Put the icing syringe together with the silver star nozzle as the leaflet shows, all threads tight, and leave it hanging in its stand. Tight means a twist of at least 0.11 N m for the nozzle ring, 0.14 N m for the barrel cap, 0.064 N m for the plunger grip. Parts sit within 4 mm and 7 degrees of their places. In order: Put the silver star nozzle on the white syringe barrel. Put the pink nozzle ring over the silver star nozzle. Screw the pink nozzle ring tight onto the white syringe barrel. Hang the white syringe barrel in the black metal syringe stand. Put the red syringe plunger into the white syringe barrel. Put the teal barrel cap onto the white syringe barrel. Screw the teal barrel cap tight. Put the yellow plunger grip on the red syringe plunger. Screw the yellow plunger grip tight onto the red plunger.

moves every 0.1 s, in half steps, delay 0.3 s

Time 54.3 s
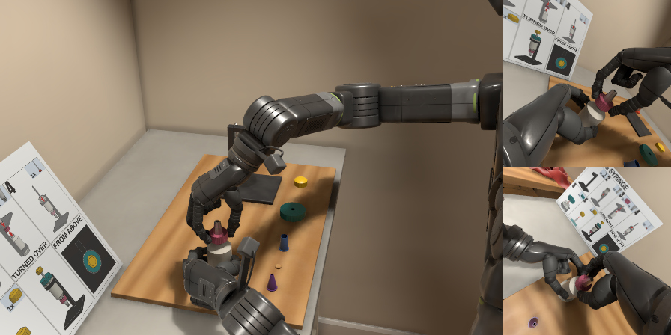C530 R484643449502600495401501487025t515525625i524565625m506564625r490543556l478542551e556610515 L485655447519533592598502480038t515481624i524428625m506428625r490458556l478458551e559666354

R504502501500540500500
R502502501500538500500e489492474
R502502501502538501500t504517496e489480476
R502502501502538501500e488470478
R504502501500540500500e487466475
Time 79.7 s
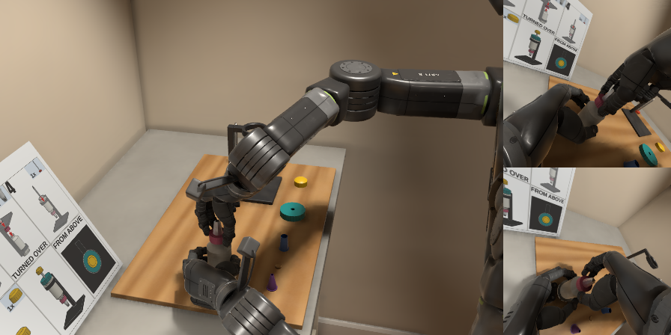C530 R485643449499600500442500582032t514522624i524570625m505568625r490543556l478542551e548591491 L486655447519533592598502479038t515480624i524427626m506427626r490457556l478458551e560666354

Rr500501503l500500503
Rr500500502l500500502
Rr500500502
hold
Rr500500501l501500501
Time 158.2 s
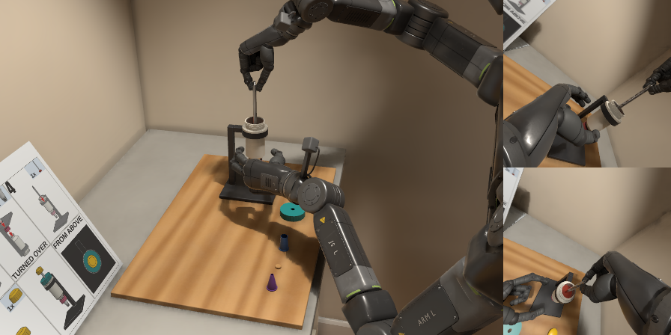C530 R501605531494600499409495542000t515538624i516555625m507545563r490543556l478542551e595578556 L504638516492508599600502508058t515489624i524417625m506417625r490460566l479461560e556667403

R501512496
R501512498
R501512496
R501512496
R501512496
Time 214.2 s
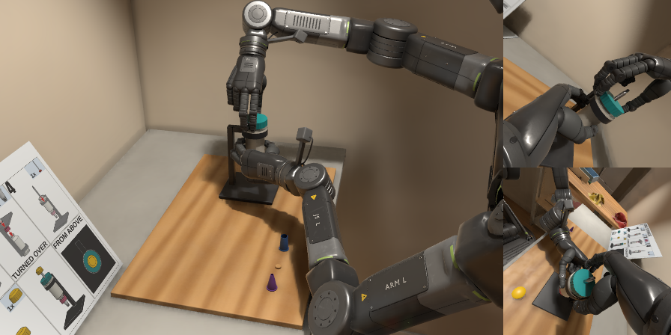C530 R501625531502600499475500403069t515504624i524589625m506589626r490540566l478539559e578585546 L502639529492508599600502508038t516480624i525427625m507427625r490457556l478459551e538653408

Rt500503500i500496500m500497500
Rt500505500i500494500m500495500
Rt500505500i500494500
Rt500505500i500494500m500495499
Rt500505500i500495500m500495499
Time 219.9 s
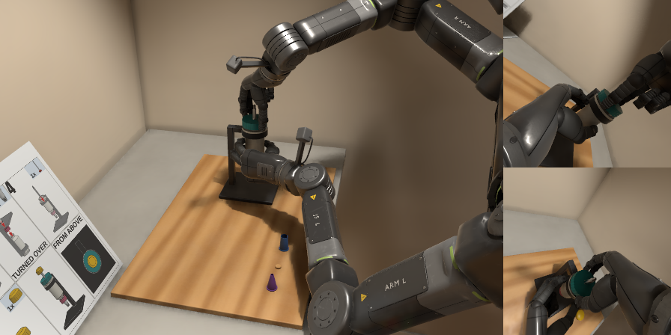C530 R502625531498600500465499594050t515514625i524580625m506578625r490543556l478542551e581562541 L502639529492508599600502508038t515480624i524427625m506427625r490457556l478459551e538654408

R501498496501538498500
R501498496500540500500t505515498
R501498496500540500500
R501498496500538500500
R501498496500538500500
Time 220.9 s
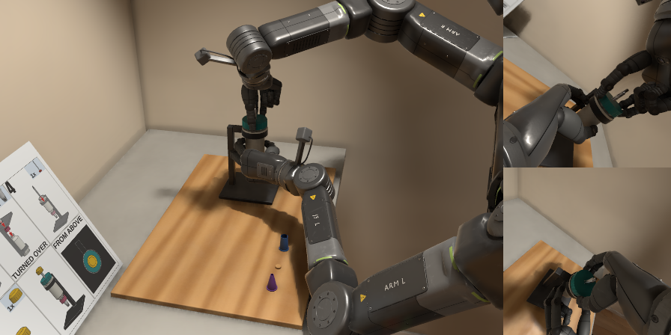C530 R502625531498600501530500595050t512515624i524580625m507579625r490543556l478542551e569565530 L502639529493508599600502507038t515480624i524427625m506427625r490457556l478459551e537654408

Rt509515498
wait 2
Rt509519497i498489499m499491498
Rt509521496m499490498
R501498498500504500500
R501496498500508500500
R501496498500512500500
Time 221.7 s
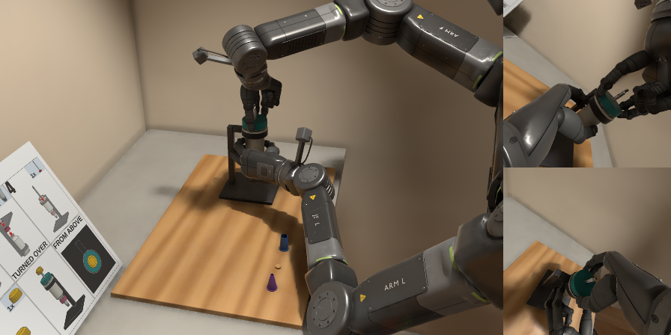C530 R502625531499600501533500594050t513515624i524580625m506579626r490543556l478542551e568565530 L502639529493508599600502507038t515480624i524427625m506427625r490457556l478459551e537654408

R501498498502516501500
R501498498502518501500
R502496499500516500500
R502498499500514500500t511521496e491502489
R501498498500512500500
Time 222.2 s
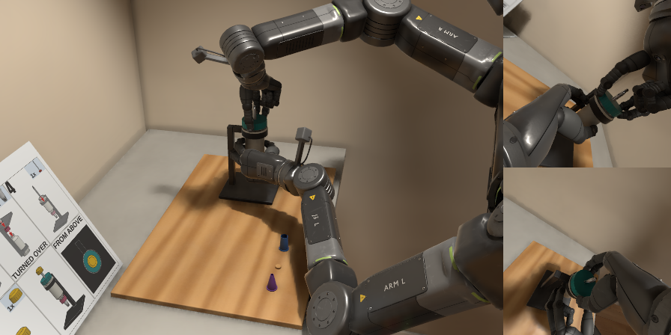C530 R502625531499600501541499591049t512515624i524579625m506579626r490543556l478542551e567566528 L502639529493508599600502507038t515479624i524427625m506426625r490457556l478459551e537654408

hold
Rt513521496i497489498
hold
hold
Rt507511499i499494500m500495499
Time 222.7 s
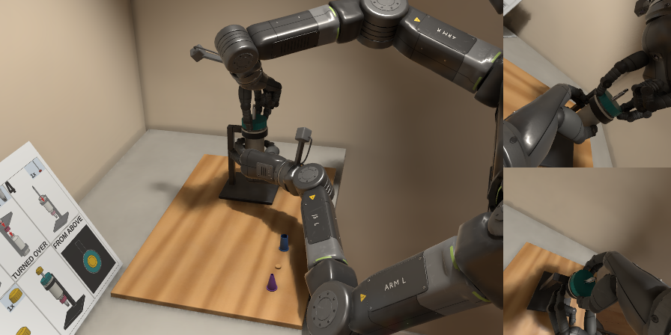C530 R502625531499600501547499588049t512515624i524579625m505579626r490543556l478542551e566567527 L502639529493508599600502507038t515479624i524426625m506426625r490457556l478459551e537653408

Rt499500500i501500500m500499500
Rt500499500i501501500m500501500
Rt501499500i500502500m500502500
Rt502499500i500503500m500502500
Rt501498500i500503500m500503500
R502498499t502492500i500508500m500507500r500498504l500499503
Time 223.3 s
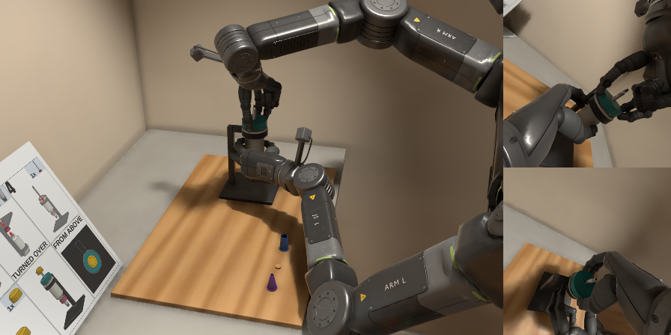C530 R502625531499600501548499588053t511512624i525581625m506580626r490543556l478542551e566567526 L502639529493508599600502507038t515479624i524426625m506426625r490457556l478459551e538653408

Rt503492500i499506500m500507500r500499503
Rt503495500r500498507l501498506
Rr500500504l500499503
Rr500500504l500500503
Rr500500502l500500502
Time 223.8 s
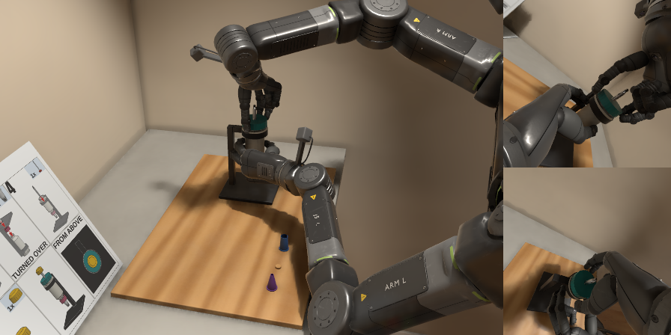C530 R502625531499600501548499587068t514505624i524588625m506588626r490542560l478541554e566567527 L502639529492508599600502508038t515479624i524427625m506426625r490457556l478459551e538654408

Rr500500502
hold
Rr500499501l500500501
R501492496r500499501 Lt502481496i499511498m500510497
R501484496r500499501 Lt500501500i500501500m500501500
R499474496 Li500499500m500499500
R499466498r500500501l501499501 Lt500501500i500498500m500498500
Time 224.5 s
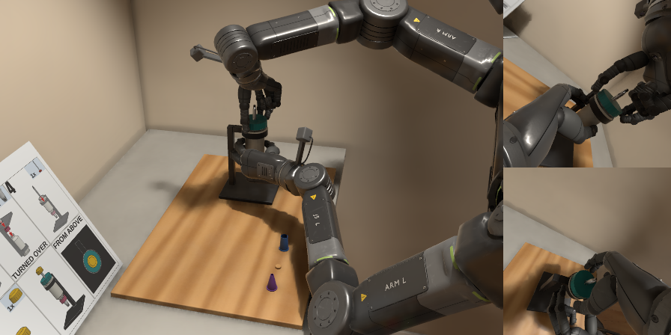C530 R502625531499600501548499587069t515505624i524588625m506588626r490541565l478540558e566567527 L502639529492508599600502508038t515480624i524426625m506426625r490457556l478459551e538654408

R501458498 Lt500501500i500498500m500498500
R503454497 Lt500502500i500497500m500497500
R503452497 Lt500508500i500493500m500493500r500501504l500500502
R501452496 Lt500506500i500495500m500495500l500501503
R505452497e502476486 L502496494t500504500r500502507l501502506
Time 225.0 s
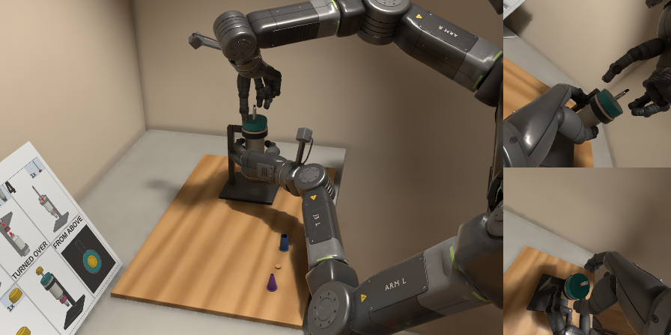C530 R502616531499600501549499587069t515505624i524588625m506589626r490540566l479539560e566563525 L502639529492508599600502508045t515483624i524424626m506423625r490457556l478459551e538654408

R508456500 L502496486l500501503
R518460503500496500500 L504496474t500499500r500500504
R530470505500492500500e531464514 L505494464r500500502l500500502
R540478506500488500500e544456520 L506494458r500500502
R546482506500484500500e549456523 L506492452
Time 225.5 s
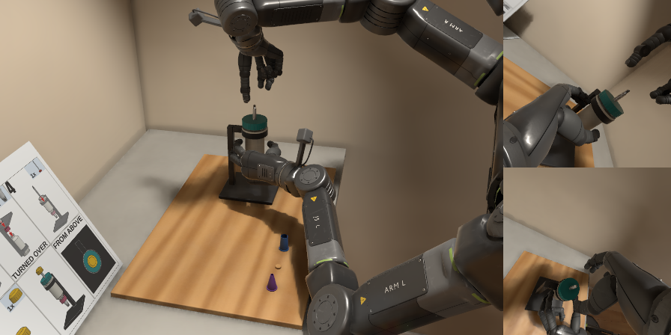C530 R504605532499600501548499588069t515505624i524588625m506589626r490540566l479539560e569557524 L503639527492508599600502508055t515489624i524419626m506418625r490459563l478460556e537655406

R546488506500480500500e550466528 L507492450r500500502l501500502
R546490508500478500500e553474533 L504490451
R545496510500476500500 L504488451
R545500510500474500500 L504486451e490500457
R546506508500474500500 L506482454e487498459
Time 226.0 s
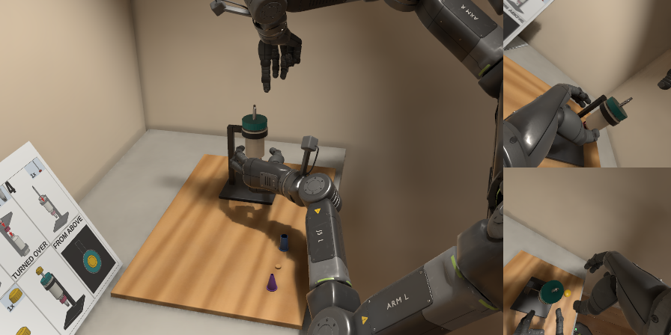C530 R514601534498600501534499594069t515505624i524588625m506589626r490540566l479539560e582547531 L504638515492508599600502508054t515488624i524419626m506418625r490459566l479460559e536657395

R544512507500474500500 L503476455502500501500e489496461
R538522505501472498500 L503472455e492496464
R530530503501472498500 L503472457504500501500e494496465
R523538501500474500500 L504470459506500502500e495496467
R515540500500476500500 L503468461506500500500
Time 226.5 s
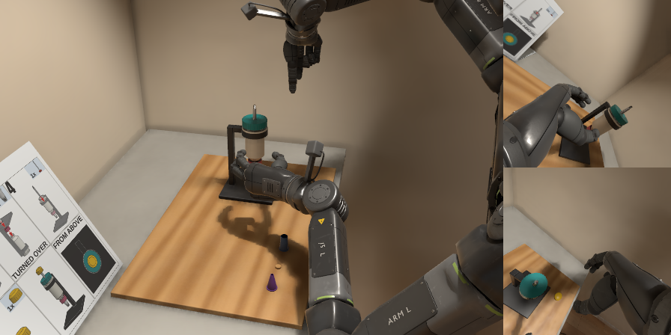C530 R525604536498600501510499599069t515505624i524588625m506589626r490540566l479539560e595547541 L505633503492508599600502508054t515488624i524419626m506418625r490459566l479460559e534657384

R510542501500478500500e515530527 L503466461506500500500r500501500
R506542500500480500500 L503466461506500500500
R505542497500486500500 L502470465506500502500
R503542497500490500500 L505472470506500502500
R503542497500492500500 L504478474
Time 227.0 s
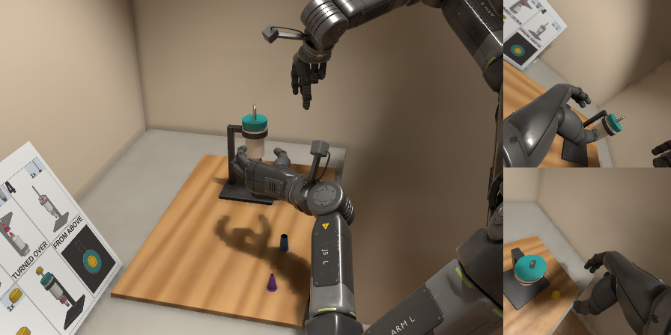C530 R529616537498600501489499599069t515505624i524588625m506589626r490540566l479539560e601553548 L505625493491503600600502509054t515488624i524419626m506418625r490460566l479460559e532656376

R505544497 L501484482
R506544500 L502490488502500501500
R504544499 L502494494
R502542499e487512500
R501542498
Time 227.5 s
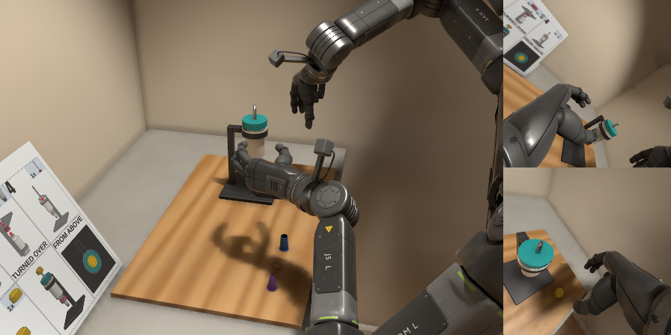C530 R530627537498600500483499598069t515505624i524588625m506589626r490540566l479539560e600558551 L506620488491500600600502509054t515488624i524419626m506418625r490460566l479460559e532655372

R501542498
R501542498
R500542500e490536512
R500544500e488540511
R501544498e489538509
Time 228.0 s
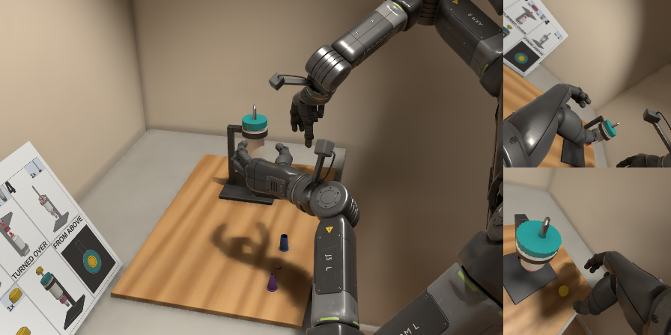C530 R530639537498600500483499599069t515505624i524588625m506589626r490540566l479539560e597562552 L506620488491500600600502509054t515488624i524419626m506418625r490460566l479460559e532655372

R501542498e487526502
R501540498e487520500
R501534498 Le495494496
R502526499
R502518499
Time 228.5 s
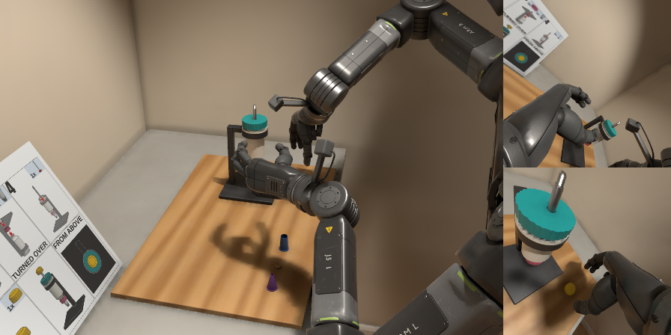C530 R529651537498600500483499599069t515505624i524588625m506589626r490540566l479539560e594571553 L506620488491500600600502509054t515488624i524419626m506418625r490460566l479460559e532655372

R503512497
hold
hold
hold
hold
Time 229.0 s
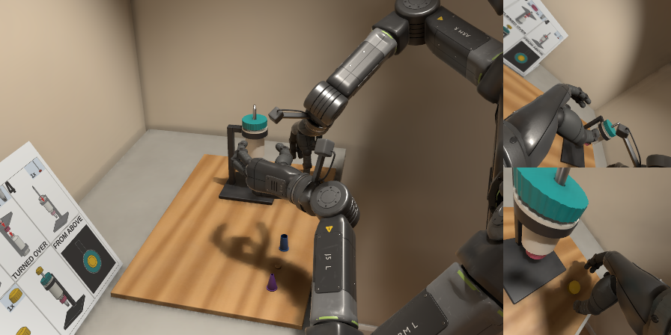C530 R530656537498600500483499599069t515505624i524588625m506589626r490540566l479539560e592573553 L506620488491500600600502509054t515488624i524419626m506418625r490460566l479460559e532654372

hold
L502498499
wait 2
R501504498t500507500i500494500m501495499
R502512499t500513500i500489500m501489499e499520504
R502520501t500502500i500497500m500495500e502530509
R504526501t500506500i500498500m500497500r500500499l500500499e502532509
R502528501t500501500i500498500m500498500r499500500l501500500
R502532499t500504500i500495500m500495500r499500500l500500501
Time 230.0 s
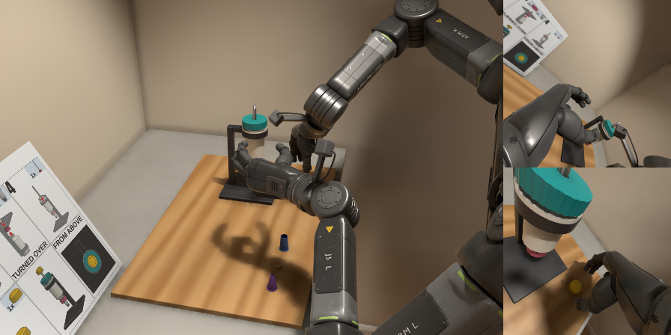C530 R530658537499600500483499599052t515513624i524580625m506580625r490540566l479539560e592576554 L506620488491500600600502509054t515488624i524419626m506418625r490460566l479460559e532654372

R501528498t500503500i500495500r500500501l500500501
R503524497t500507500m500497500r500500499l500500499
R502516499t500501500m500499500r501500500l500500499
R501508498t500504500i500497500m500497500
R501504498t500499500i500499500m500500501l500500501
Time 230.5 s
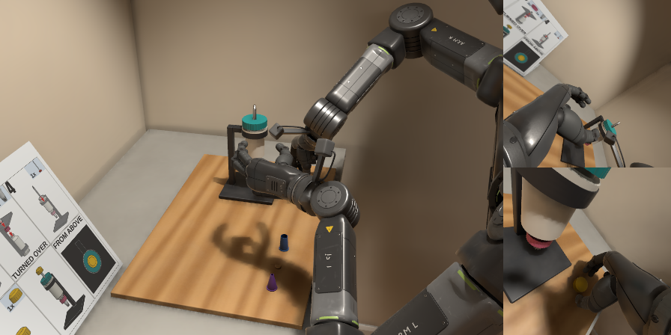C530 R530666537498600500483499599045t515517624i524577625m506576625r490540566l479539560e591582554 L506620488491500600600502509054t515488624i524419626m506418625r490460566l479460559e532654372

Rt500499500i500501500m500501500
Ri500501500
Ri500501500
Rt500503500i500497500m500497500
Rt500505500i500495500m500495500
Ri500495500m500495500
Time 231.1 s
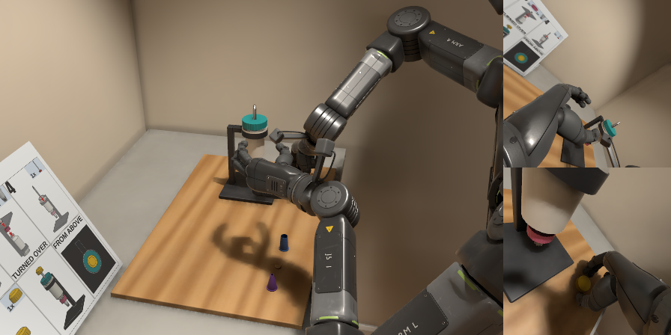C530 R530668537498600500483499599044t515518624i524576625m506576625r491540566l478539560e590583554 L506620488491500600600502509054t515488624i524419626m506418625r490460566l479460559e532654372

Rt500504500i500495500m500495500
Rt500504500i500495500m500495500
Rt500504500i500495500m500495500
Rt500504500i500495500m500495500
Rt500499500i500499500m500495500
Rm500495500
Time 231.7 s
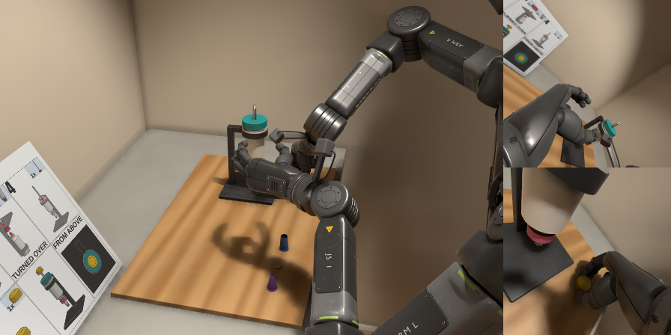C530 R530668537498600500483499599029t515524624i524568626m506568625r491540566l478539560e590583554 L506620488491500600600502509054t515488624i524419626m506418625r490460566l479460559e532654372

Rt500505499i500497499m500499499l500500499
Rt501513497i499494498m500498498r499500498l501500498
Rr499500497l501500497
Rt501512498i499494499m500496499
Rt501512498i499493499m500495499r500500497l501500497
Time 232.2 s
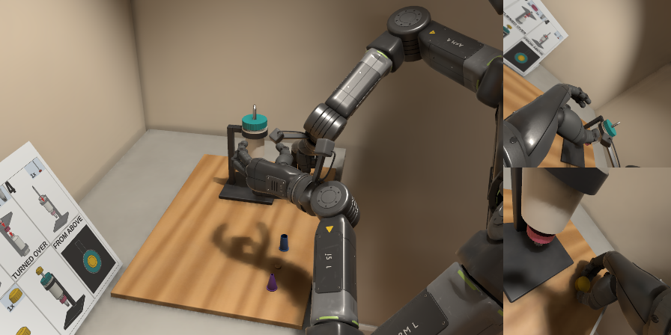C530 R530668537498600500483499599027t515524624i524566625m506564625r491540566l478539560e590583554 L506620488491500600600502509054t515488624i524419626m506418625r490460566l479460559e532654372

Rt501512497r500500497
Ri499492498m500495498l501500498
Rt501513497r500500497l500500498
Rm500495498l500500498
Rr500501497l500500498 Lt500503500i499496500m500505498
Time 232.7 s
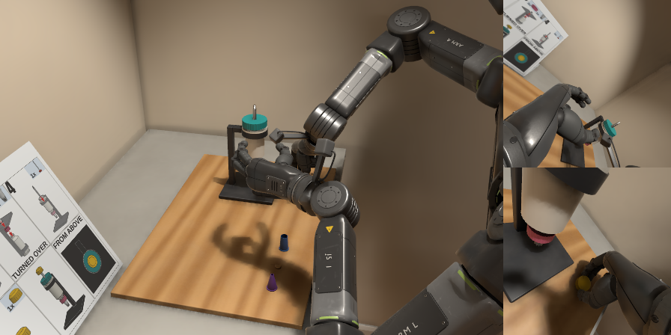C530 R530668537498600500483499599024t515526624i524566626m506565625r490540561l479539555e590583554 L506620488491500600600502509054t515488624i524419626m506418625r490460566l479460559e532654372

Rl500501498 Lt500510501i497488501m499518489
Lt500518500i494483500m499532471
Rr500501498 Lt500521499i494483499m500531458
Lt500515498i494487497m501517464
Rr500501499l500501499 Lm501506479
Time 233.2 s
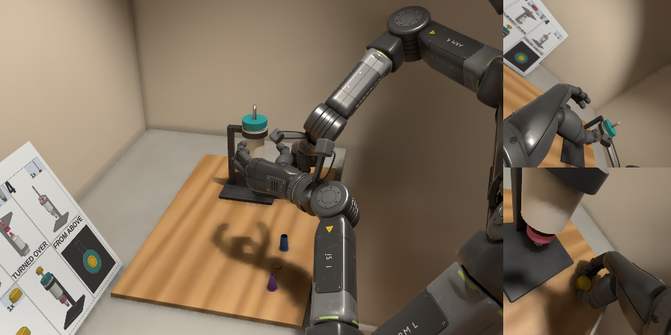C530 R530668537498600500483499599024t515526624i524566626m507564625r490541558l479540552e590583554 L506620488491500600600502509058t515494625i522410626m505431619r490460566l479460559e532654372

Li498497499m500501492
Lm500501496
R502496499r499502499l500501500 Lt500498501i500503501
R502488499 Lt500492502i500508502
R502476499t501514496i499492498 Lt500487501i500511501
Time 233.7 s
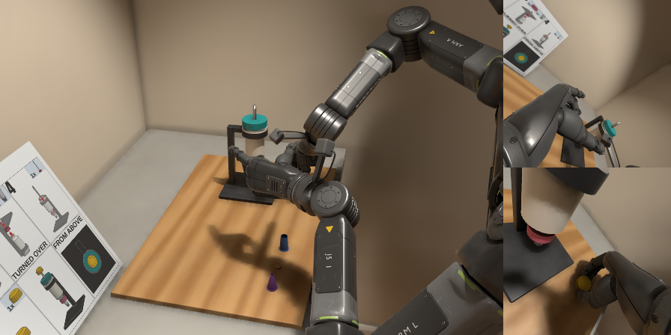C530 R530668537498600500483499599024t515526624i524566626m507564625r490542556l478541551e590583554 L506620488491500600600502509072t515512623i515394624m506456576r490460566l479460559e532654372

R501464498t502515496m499495498 Lt500487501i500513501
R501456498m499494498e510472501 Li500512500
R501448498i498491497 Li500512500
R501444498t502515496 Lt500497498i500511500
R501438498 Lt500493499i500511500
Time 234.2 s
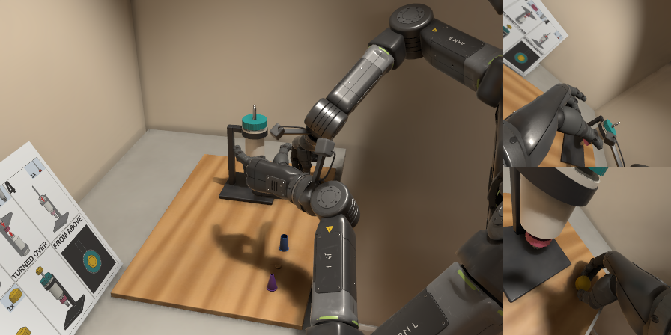C530 R530663537498600500483499599024t515526624i524566626m506564625r489543556l478542551e592579555 L506620488491500600600502509051t515498627i515408625m506456574r490460566l479460559e532654372

R502438499t501516496 Lt500490500i500512500
R502440499 Lt500489500i500512500
R501442498t501517496e513470498 Lt500489500i500506500
R501442498e510470495 Lt500491500i500505500
R499440496e510472495 Lt500490500
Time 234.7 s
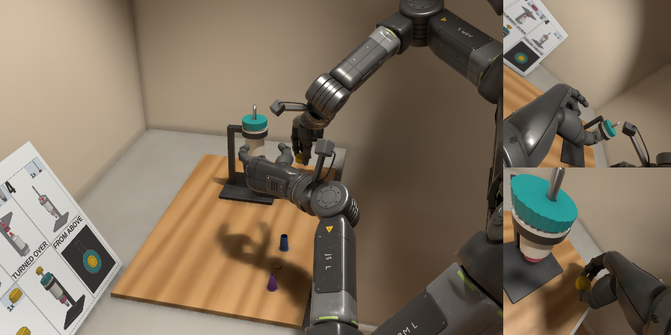C530 R530648537498600500483499599024t515526624i524566625m506564625r489543556l478542551e596573555 L506620488491499600600502509033t515489625i515426626m506456574r490460566l479460559e532654372

R500440494e508476494 Lt500498500i500506499
R498438491e508474494 Lt501487497i502517496m500500498r500499498l500500499
R500440487e503474490 Lt500497500i499500500m500500501r500499500l500501501
R498440485 Lt501491498i501505498m500500499r500500499l500501500
R494442484500496500500 Lt500503501i499491502m500500501r500500501l500500501
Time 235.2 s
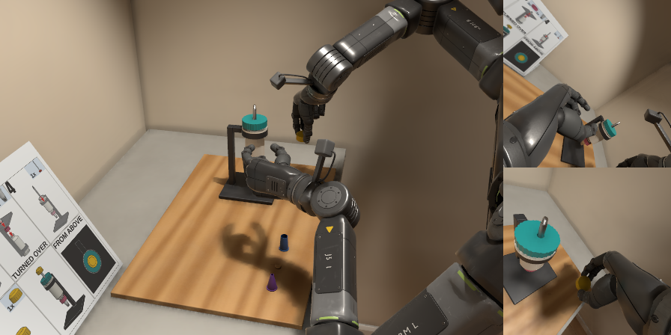C530 R530634537498600500483499599024t515526624i524566625m506564625r489543556l478542551e599565554 L506620488491500600600502509016t515477625i516435625m506456574r490460566l479460559e532654372

R493442481500490500500
R493448481500482500500
R493452481500476500500
R491458481500470500500
R489462482500468500500
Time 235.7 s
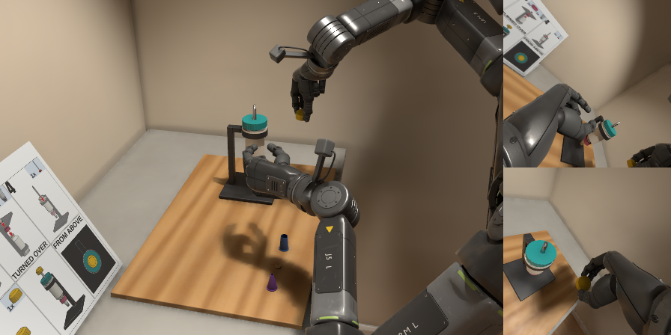C530 R529619533498600500478499598024t515526624i524566625m506564625r489543556l478542551e600560552 L506620488491500600600502509012t515472624i516435625m506456574r490460566l478461560e532654372

R486464483500466500500e516488501
R484466483500466500500
R486472485500466500500
R487476488499466502500
R488480490499464502500
